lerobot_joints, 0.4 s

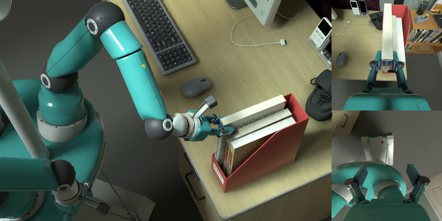R joints -24 2 141 -24 49 42, 285 -146 232, 0 0 -100, 0 -100 0, 96. L joints -22 31 112 -89 64 125, 569 211 282, 57 58 -58, 71 -70 0, 24. Torso joints 530. Camera 738 -489 1489, -24 48 -84, 93 37 -5
{"right_j1.pos": -24.4, "right_j2.pos": 1.5, "right_j3.pos": 140.8, "right_j4.pos": -24.4, "right_j5.pos": 49.0, "right_j6.pos": 42.4, "right_grip.pos": 100, "left_j1.pos": -21.9, "left_j2.pos": 31.2, "left_j3.pos": 111.6, "left_j4.pos": -89.5, "left_j5.pos": 64.4, "left_j6.pos": 125.1, "left_grip.pos": 25, "t1.pos": 530.0}

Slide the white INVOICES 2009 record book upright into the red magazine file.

{"right_j1.pos": -24.4, "right_j2.pos": 1.4, "right_j3.pos": 140.9, "right_j4.pos": -24.5, "right_j5.pos": 48.9, "right_j6.pos": 42.4, "right_grip.pos": 100, "left_j1.pos": -24.8, "left_j2.pos": 36.7, "left_j3.pos": 118.3, "left_j4.pos": -98.4, "left_j5.pos": 72.2, "left_j6.pos": 140.4, "left_grip.pos": 0, "t1.pos": 530.1}
